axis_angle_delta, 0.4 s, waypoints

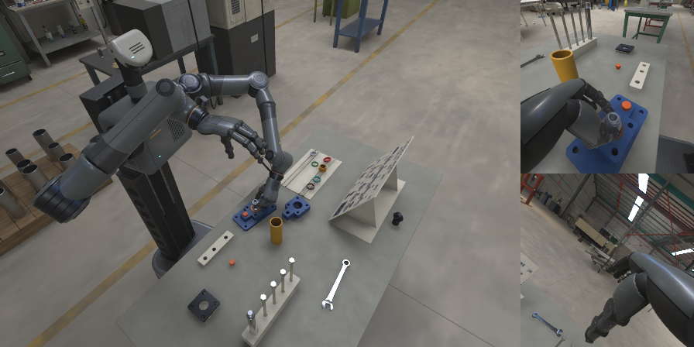R 539 -118 1332, 50 1 -86, 86 0 50, 96, tips 17 -13 122, 29 106 123, 6 107 125, -18 107 121. L 445 77 849, -54 -23 -81, -51 85 10, 11, tips 18 -26 123, 25 -64 125, 6 -45 64, -14 -42 57. Base. Camera 863 -628 1839, -35 62 -70, 90 44 -6

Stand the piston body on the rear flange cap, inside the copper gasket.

right position: -0.1 0.0 0.0; rotation: -0.86 -0.51 -0.04 0.1
left position: -0.1 0.0 -0.3; rotation: 0.93 -0.11 -0.36 0.1; gripper: 0.0; thumb: 0.3 -1.5 -0.4; index: -0.1 1.4 -0.5; middle: 0.0 0.0 0.0; ring: 0.0 0.0 0.0
